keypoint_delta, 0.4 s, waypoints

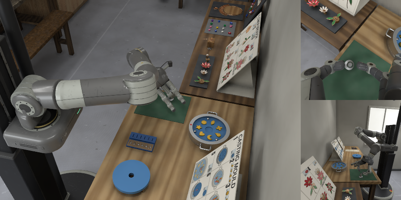R 92 1069 1183, 57 82 10, 27 -7 -96, 30, tips 0 -28 158, 30 123 158, 0 26 160, -30 125 157. Camera 1122, -1 69 72, 100 1 0

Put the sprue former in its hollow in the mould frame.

R502532500498501506501500497t500499501i500502499m500500500r500500500
